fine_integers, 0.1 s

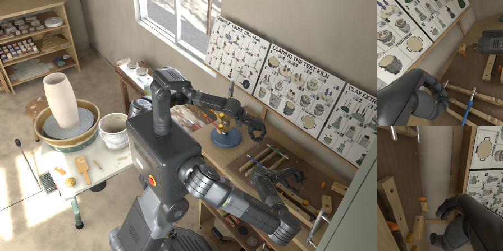R 508 -306 106, 40 -73 -55, 92 29 28, 36, tips 15 21 124, 23 72 126, 6 72 125, -10 40 66, -21 39 59. L 498 -27 189, 9 -19 -98, -82 54 -18, 6, tips 16 -35 124, 24 -56 125, 7 -55 125, -10 -43 56, -22 -42 51. Base. Camera -432 -781 1315, 42 61 -67, 82 -57 0
50834,-30644,10575,14137,16663,-4221,3573,1483,2149,12439,2330,7226,12574,618,7219,12490,-994,3982,6572,-2136,3894,5939,49811,-2742,18880,14644,-27438,3321,557,1580,-3518,12423,2357,-5616,12549,657,-5535,12484,-1001,-4255,5587,-2181,-4166,5081,0,0,0

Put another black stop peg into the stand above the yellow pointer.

50739,-30692,10609,14136,16653,-4202,3547,1501,2170,12437,2326,7222,12576,620,7212,12492,-999,3974,6573,-2112,3896,5941,49708,-2808,18929,14647,-27456,3332,0,1704,-5041,11848,2202,-4866,12278,573,-4807,12137,-1011,-4246,5589,-2133,-4136,5106,1242,423,950
